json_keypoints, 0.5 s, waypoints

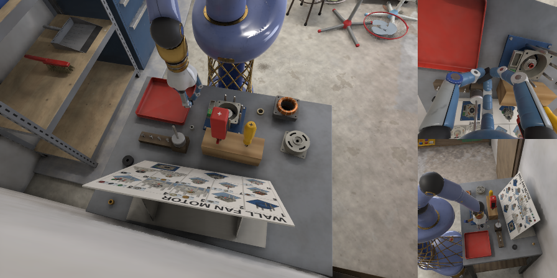R 405 -50 105, 1 8 -100, 33 94 7, 13, tips 0 -14 147, 12 7 146, -13 8 147. Base. Camera 800 142 688, -41 -14 -90, -23 97 -5
{"arm": {"points": [403.9, -58.8, 224.7, 399.3, -65.0, 103.9, 410.0, -34.1, 106.3], "thumb": [0.0, -13.7, 146.6], "index": [12.0, 7.0, 146.4], "middle": [-13.4, 8.1, 146.6]}, "base": [0.0, 0.0, 0.000]}

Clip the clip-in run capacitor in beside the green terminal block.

{"arm": {"points": [391.9, -32.5, 224.2, 392.7, -32.6, 103.7, 390.4, -12.8, 105.4], "thumb": [0.0, -8.3, 144.5], "index": [7.2, 4.6, 144.3], "middle": [-5.6, 2.3, 142.6]}, "base": [-0.1, 0.0, 0.000]}
